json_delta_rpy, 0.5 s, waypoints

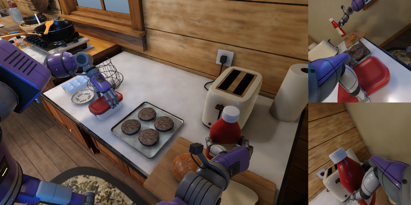R 688 -8 184, 14 89 -44, 99 -14 3, 69, tips 15 6 125, 20 90 125, 3 90 126, -13 85 122. L 273 389 61, 1 -3 -100, -69 72 -3, 96, tips 14 10 124, 21 -106 124, 4 -102 125, -12 -102 122. Camera 484 -301 613, 3 76 -65, 99 -10 -7

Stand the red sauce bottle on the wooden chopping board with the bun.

{"right": {"position": {"x": 5.7, "y": -13.5, "z": -57.7}, "rotation": {"roll": -0.4, "pitch": 0.3, "yaw": 0.2}, "grip": 0.57, "thumb": {"thumb_x": 4.4, "thumb_y": 47.0, "thumb_z": -11.0}, "index": {"index_x": -0.2, "index_y": -29.8, "index_z": -3.0}, "middle": {"middle_x": 0.7, "middle_y": -14.9, "middle_z": -2.0}, "ring": {"ring_x": 0.8, "ring_y": -6.8, "ring_z": -0.2}}, "left": {"position": {"x": -0.7, "y": 0.7, "z": 24.0}, "rotation": {"roll": -0.1, "pitch": 0.1, "yaw": 0.0}, "thumb": {"thumb_x": 0.0, "thumb_y": 14.6, "thumb_z": -6.3}, "index": {"index_x": 0.1, "index_y": -12.0, "index_z": -7.1}, "middle": {"middle_x": 0.0, "middle_y": -13.2, "middle_z": -5.1}, "ring": {"ring_x": -0.1, "ring_y": -13.3, "ring_z": -5.1}}}
